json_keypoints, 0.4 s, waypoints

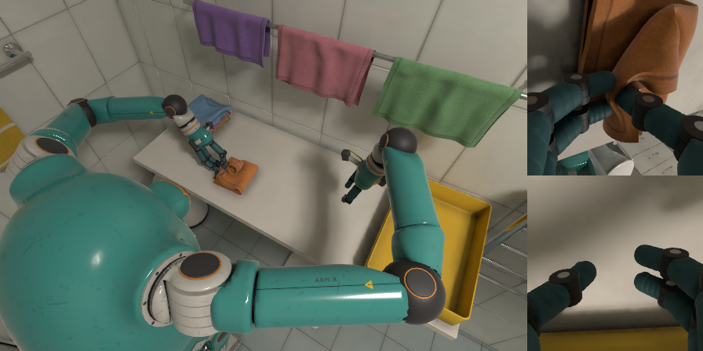R 493 -318 978, -1 26 -97, 100 5 0, 28, tips 0 -23 146, 12 22 147, -12 22 147. L 404 85 905, 4 -59 -80, 26 -77 58, 0, tips 0 9 144, 12 -7 145, -12 -8 145. Base. Camera -14 -412 1667, 48 37 -79, 58 -81 -2
{"right": {"points": [494.4, -349.2, 1094.0, 469.1, -319.3, 978.1, 516.9, -316.8, 978.2], "thumb": [0.0, -22.9, 145.6], "index": [11.5, 22.2, 146.5], "middle": [-11.5, 22.0, 146.7]}, "left": {"points": [399.2, 155.9, 1001.5, 407.0, 77.0, 910.8, 401.9, 92.4, 899.2], "thumb": [0.0, 9.1, 144.2], "index": [11.5, -7.4, 145.0], "middle": [-11.5, -8.5, 145.4]}, "base": [0.0, 0.0, 0.000]}

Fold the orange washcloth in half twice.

{"right": {"points": [494.5, -349.3, 1093.8, 469.1, -319.4, 977.9, 517.1, -316.9, 978.0], "thumb": [0.0, -23.3, 145.8], "index": [11.5, 22.3, 146.5], "middle": [-11.5, 22.1, 146.7]}, "left": {"points": [401.8, 143.7, 1012.3, 411.6, 70.4, 915.7, 399.9, 104.9, 897.0], "thumb": [0.0, 19.4, 145.8], "index": [11.5, -18.3, 146.8], "middle": [-11.5, -17.8, 147.1]}}
